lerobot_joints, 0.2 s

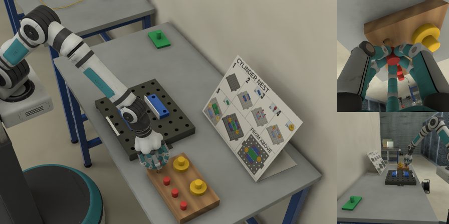R joints 60 33 98 0 28 12, 379 -560 92, 17 -31 -94, 27 -90 34, 19, tips 0 -18 146, 16 -5 146, 10 14 146, -11 14 147, -17 -5 146. Torso joints 673. Base. Camera -126 -1420 1372, 38 59 -71, 84 -54 0
{"j1.pos": 60.3, "j2.pos": 33.0, "j3.pos": 98.1, "j4.pos": -0.3, "j5.pos": 28.2, "j6.pos": 12.4, "grip.pos": 12, "thumb_x.pos": 0.0, "thumb_y.pos": -17.9, "thumb_z.pos": 146.3, "index_x.pos": 15.8, "index_y.pos": -4.9, "index_z.pos": 146.1, "middle_x.pos": 10.0, "middle_y.pos": 14.4, "middle_z.pos": 145.9, "ring_x.pos": -10.8, "ring_y.pos": 14.1, "ring_z.pos": 146.5, "little_x.pos": -16.8, "little_y.pos": -5.5, "little_z.pos": 146.4, "t1.pos": 673.2, "forward.pos": 0.0, "left.pos": 0.0, "turn_left.pos": 0.0}

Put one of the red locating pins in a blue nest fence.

{"j1.pos": 58.4, "j2.pos": 28.6, "j3.pos": 99.9, "j4.pos": -0.2, "j5.pos": 30.9, "j6.pos": 12.2, "grip.pos": 3, "thumb_x.pos": 0.0, "thumb_y.pos": -2.7, "thumb_z.pos": 137.7, "index_x.pos": -3.5, "index_y.pos": 1.7, "index_z.pos": 133.6, "middle_x.pos": -2.2, "middle_y.pos": -1.9, "middle_z.pos": 134.3, "ring_x.pos": 1.9, "ring_y.pos": -3.0, "ring_z.pos": 133.8, "little_x.pos": 3.5, "little_y.pos": 1.4, "little_z.pos": 133.7, "t1.pos": 673.2, "forward.pos": 0.1, "left.pos": -0.1, "turn_left.pos": 0.0}
